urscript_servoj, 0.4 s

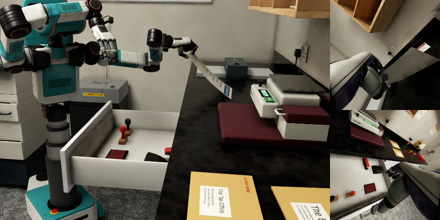R joints 130 13 -83 106 -92 97 -88, 443 86 1121, 0 0 -100, 100 0 0, 93, tips 15 -10 122, 21 103 119, 4 105 123, -13 105 119, -28 101 98. L joints 41 73 -6 123 8 -113 52, 452 559 1090, 13 61 -78, -42 -68 -60, 0, tips 17 -39 103, 20 -52 102, 7 -32 72, -8 -28 66, -17 -31 57. Torso joints 288. Camera 1668 -584 1354, -74 59 -32, 62 79 1
servoj([2.2763, 0.2287, -1.4411, 1.8434, -1.6132, 1.6995, -1.5342]) # right
rq_move(0) # right
set_thumb([0.015, -0.010, 0.122]) # right
set_index([0.021, 0.103, 0.119]) # right
set_middle([0.004, 0.105, 0.123]) # right
set_ring([-0.013, 0.105, 0.119]) # right
set_little([-0.028, 0.101, 0.098]) # right
servoj([0.7099, 1.2811, -0.0980, 2.1424, 0.1395, -1.9640, 0.9083]) # left
rq_move(255) # left
set_thumb([0.017, -0.039, 0.103]) # left
set_index([0.020, -0.052, 0.102]) # left
set_middle([0.007, -0.032, 0.072]) # left
set_ring([-0.008, -0.028, 0.066]) # left
set_little([-0.017, -0.031, 0.057]) # left
set_torso([0.288])

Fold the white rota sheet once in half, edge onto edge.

servoj([2.2768, 0.2287, -1.4404, 1.8426, -1.6119, 1.6999, -1.5349]) # right
servoj([1.1736, 1.2822, -0.3997, 1.9669, 0.3182, -2.0115, 0.7864]) # left
rq_move(254) # left
set_thumb([0.018, -0.045, 0.100]) # left
set_index([0.021, -0.046, 0.097]) # left
set_middle([0.007, -0.033, 0.070]) # left
set_ring([-0.009, -0.029, 0.063]) # left
set_little([-0.016, -0.031, 0.057]) # left
